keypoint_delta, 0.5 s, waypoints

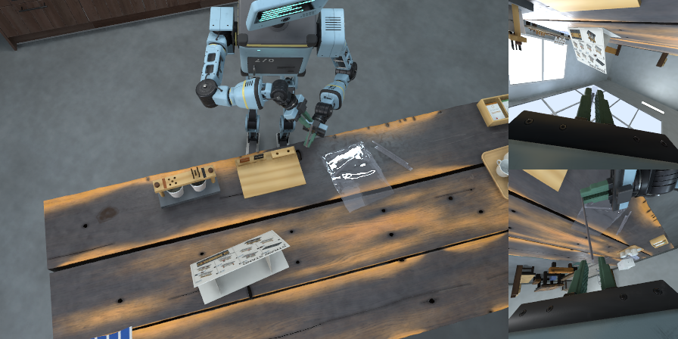R 237 1589 917, 63 71 -29, 42 0 91, 20. L 256 1795 919, -43 0 -90, 90 0 -43, 9. Base. Camera 2741, 0 92 40, 100 0 0

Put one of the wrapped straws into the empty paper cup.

R518521492 L500500500496500502505500498
